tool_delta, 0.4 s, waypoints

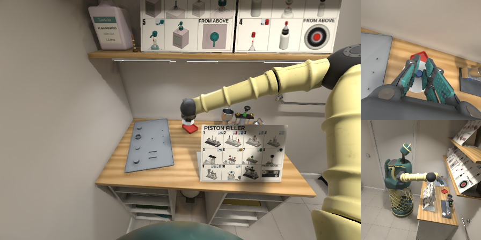R 51 463 639, 4 72 69, 100 0 -6, 16. Base. Camera 642, 0 61 79, 100 0 0

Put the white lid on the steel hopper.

R559635503496501503492 B500500500
